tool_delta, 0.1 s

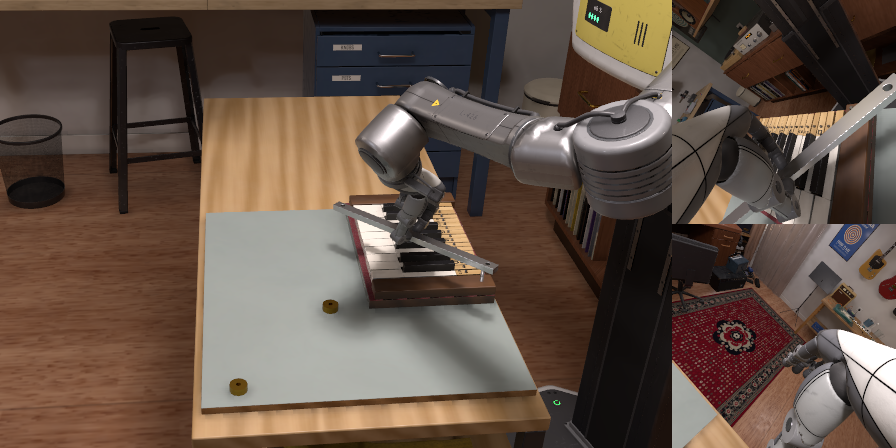R -98 217 1445, 0 100 0, -93 0 -37, 104, tips 9 -10 133, 25 112 135, 7 113 135, -11 113 131. L 139 706 1170, -14 98 11, -62 0 -79, 4, tips 17 -36 122, 19 -64 123, 7 -48 68, -11 -47 61. Camera 810, 2 51 86, 100 -3 0

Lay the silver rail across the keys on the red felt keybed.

R500500500500500500500 L504462499505501525496t500494498i501506497m500500500r500500500
